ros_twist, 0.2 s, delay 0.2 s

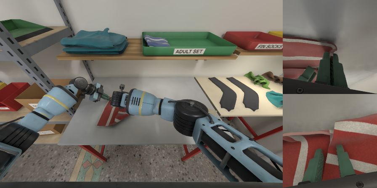R 617 131 782, 57 10 -82, 18 -98 1, 25. L 648 237 795, 23 -53 -82, 97 1 26, 3. Base. Head 0 46. Camera 199 0 1299, 70 0 -72, 0 -100 0

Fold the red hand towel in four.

right_twist: {linear: {x: 0.000, y: -0.011, z: -0.001}, angular: {x: 0.00, y: 0.00, z: 0.00}}
right_gripper: {position: 0.012}
left_twist: {linear: {x: 0.000, y: 0.000, z: 0.000}, angular: {x: 0.00, y: 0.00, z: 0.00}}
left_gripper: {position: 0.002}
cmd_vel: {linear: {x: 0.000, y: 0.000}, angular: {z: 0.00}}
head: {pan: 0.00, tilt: 0.00}
